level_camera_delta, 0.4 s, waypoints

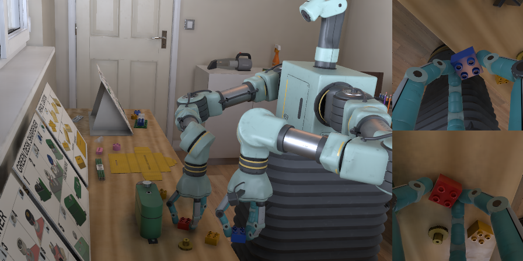R 30 579 1038, 0 100 0, 97 0 -26, 26, tips 0 -44 147, 8 5 147, -8 5 147. L 143 473 820, 0 100 0, -100 0 -1, 20, tips 0 35 147, 7 -7 146, -5 -8 148. Base. Camera 598, 2 29 96, 100 -7 0

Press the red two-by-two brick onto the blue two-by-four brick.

R500500500500500500482t500517499i501499500m500498499 L500500500500500500485t500483494i492511494m509512493 B500500500
